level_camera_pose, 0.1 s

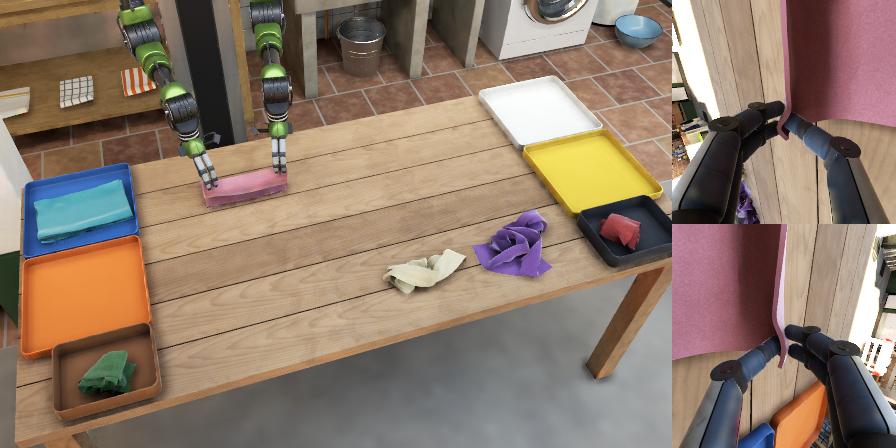R -380 1298 1334, 39 70 -60, 38 -71 -59, 1, tips 0 -8 147, 12 9 147, -12 11 148. L -175 1296 1399, 3 71 -71, -3 71 71, 0, tips 0 7 145, 12 -8 147, -12 -7 147. Base. Camera 1393, 0 74 67, 100 0 0
R405824584539570440538429441001t500500500i500500500m500500500 L456824600503571429497571571000t500500500i500500500m500500500 B500500500

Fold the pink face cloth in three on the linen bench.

R406825582539570440538429441000t500513494i500491496m500490496 L457824598t500493497i500506498m500506497
